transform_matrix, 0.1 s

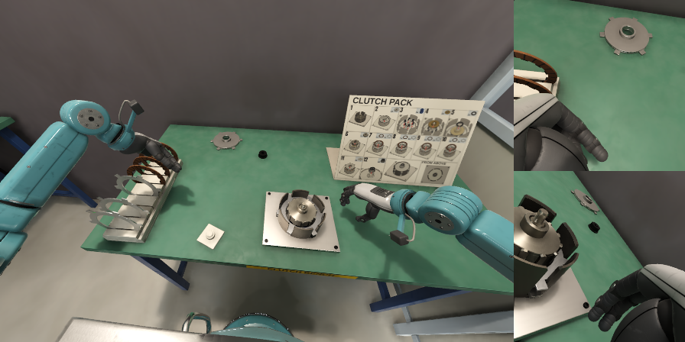R 445 -246 67, 10 6 -99, 85 52 12, 40, tips 15 19 124, 23 74 125, 7 74 125. L 482 278 156, -22 -72 -66, -74 -32 59, 11, tips 15 -28 124, 15 -66 125, 6 -43 74. Base. Camera 136 8 545, 67 7 -74, 10 -100 0
right matrix: -0.520 0.848 0.101 0.445 0.854 0.517 0.058 -0.246 -0.003 0.116 -0.993 0.067; gripper: 0.040; thumb: 0.015 0.019 0.124; index: 0.023 0.074 0.125; middle: 0.007 0.074 0.125
left matrix: 0.637 -0.739 -0.220 0.482 -0.620 -0.322 -0.715 0.278 0.457 0.592 -0.664 0.156; gripper: 0.011; thumb: 0.015 -0.028 0.124; index: 0.015 -0.066 0.125; middle: 0.006 -0.043 0.074
base: 0.000 0.000 0.000

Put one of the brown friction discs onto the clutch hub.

right index: 0.023 0.075 0.125; middle: 0.007 0.075 0.125
left matrix: 0.515 -0.834 -0.198 0.489 -0.711 -0.286 -0.643 0.321 0.480 0.472 -0.740 0.160; thumb: 0.015 -0.029 0.124; index: 0.015 -0.067 0.125
